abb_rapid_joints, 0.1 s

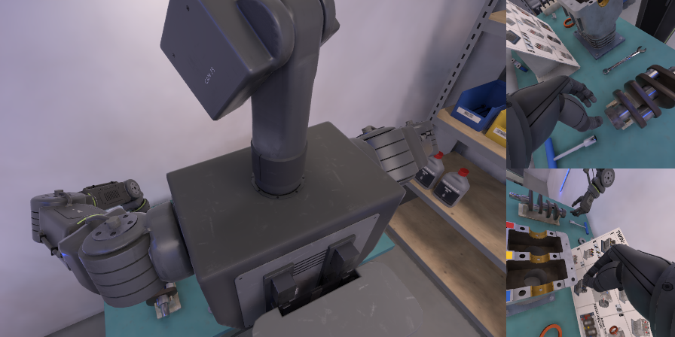R joints 37 62 -82 137 20 -52 42, 324 -117 262, 0 0 -100, 71 71 0, 0, tips 12 34 104, 14 42 105, 5 37 54, -8 35 48, -18 34 44. L joints 66 36 -112 61 114 -58 -73, 449 262 138, -26 37 -89, 9 93 36, 26, tips 13 -20 104, 20 -59 105, 5 -59 105, -8 -33 55, -18 -33 50. Torso joints 938. Base. Camera -154 114 976, 65 -25 -72, -40 -91 -4
T_ROB_R: MoveAbsJ [36.9,61.5,-82.3,136.6,20.1,-51.6,41.7], vmax, fine, tool0;
T_ROB_R: g_MoveTo 0.0;
T_ROB_R: Set_thumb [12.0,34.1,104.4];
T_ROB_R: Set_index [14.1,42.0,105.2];
T_ROB_R: Set_middle [5.1,37.5,54.3];
T_ROB_R: Set_ring [-8.1,35.1,48.2];
T_ROB_R: Set_little [-18.5,34.2,43.7];
T_ROB_L: MoveAbsJ [65.9,35.8,-112.3,60.6,114.1,-57.6,-73.4], vmax, fine, tool0;
T_ROB_L: g_MoveTo 26.3;
T_ROB_L: Set_thumb [12.7,-19.8,104.4];
T_ROB_L: Set_index [19.7,-58.9,105.5];
T_ROB_L: Set_middle [5.1,-58.6,105.1];
T_ROB_L: Set_ring [-8.4,-33.4,55.0];
T_ROB_L: Set_little [-17.6,-33.1,50.1];
Set_torso [938.1];
Set_base [0.0,0.0,0.0];

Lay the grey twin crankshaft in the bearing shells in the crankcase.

T_ROB_R: MoveAbsJ [36.9,61.6,-82.3,136.6,20.1,-51.5,41.6], vmax, fine, tool0;
T_ROB_R: Set_thumb [13.4,42.2,102.0];
T_ROB_R: Set_index [15.7,34.3,102.8];
T_ROB_R: Set_middle [5.1,37.5,54.2];
T_ROB_R: Set_ring [-8.2,35.4,48.8];
T_ROB_R: Set_little [-18.3,34.3,43.6];
T_ROB_L: MoveAbsJ [65.9,33.4,-112.0,60.2,113.5,-57.4,-71.0], vmax, fine, tool0;
T_ROB_L: Set_thumb [12.7,-19.9,104.4];
T_ROB_L: Set_index [19.7,-59.1,105.5];
T_ROB_L: Set_middle [5.2,-58.4,105.6];
T_ROB_L: Set_ring [-8.4,-33.3,55.1];
T_ROB_L: Set_little [-17.5,-33.2,50.2];
Set_base [-3.2,14.5,0.1];
